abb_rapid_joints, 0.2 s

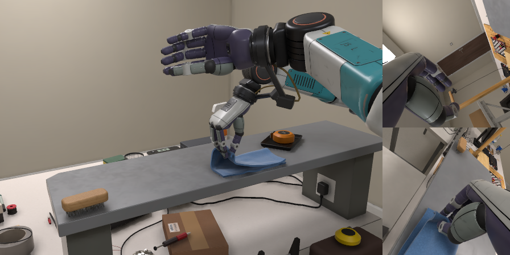R joints 83 37 -64 69 82 -75 -12, 662 -196 56, -6 -4 -100, 77 63 -7, 1, tips 15 42 122, 21 60 122, 3 55 125, -13 51 119, -28 53 107. L joints 107 33 -85 95 29 -62 -12, 699 108 311, 83 54 -15, -54 84 0, 30, tips 15 -25 122, 21 -70 123, 4 -70 123, -12 -71 120, -28 -72 108. Torso joints 475. Camera 486 720 409, 27 -91 -30, -96 -28 -1
T_ROB_R: MoveAbsJ [83.2,37.3,-63.7,68.7,82.4,-74.9,-11.5], vmax, fine, tool0;
T_ROB_R: g_MoveTo 0.6;
T_ROB_R: Set_thumb [15.2,41.9,121.7];
T_ROB_R: Set_index [20.6,60.3,122.2];
T_ROB_R: Set_middle [3.0,54.9,124.7];
T_ROB_R: Set_ring [-12.9,51.3,118.9];
T_ROB_R: Set_little [-28.0,53.4,106.9];
T_ROB_L: MoveAbsJ [107.3,33.2,-85.3,95.0,29.1,-62.1,-12.1], vmax, fine, tool0;
T_ROB_L: g_MoveTo 30.3;
T_ROB_L: Set_thumb [14.9,-24.6,121.9];
T_ROB_L: Set_index [21.1,-70.0,122.7];
T_ROB_L: Set_middle [4.1,-69.8,122.6];
T_ROB_L: Set_ring [-12.4,-70.8,119.7];
T_ROB_L: Set_little [-27.8,-72.5,107.6];
Set_torso [475.1];

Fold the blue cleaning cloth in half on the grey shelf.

T_ROB_R: MoveAbsJ [84.3,32.7,-66.0,62.4,80.8,-77.6,-13.0], vmax, fine, tool0;
T_ROB_R: g_MoveTo 0.0;
T_ROB_R: Set_thumb [16.9,53.4,116.5];
T_ROB_R: Set_index [21.0,56.1,120.8];
T_ROB_R: Set_middle [4.0,47.6,121.5];
T_ROB_R: Set_little [-27.8,53.9,106.7];
T_ROB_L: g_MoveTo 30.4;
T_ROB_L: Set_thumb [15.3,-24.4,121.9];
T_ROB_L: Set_index [21.0,-69.5,122.7];
T_ROB_L: Set_ring [-12.4,-70.9,119.7];
T_ROB_L: Set_little [-27.7,-72.3,107.6];
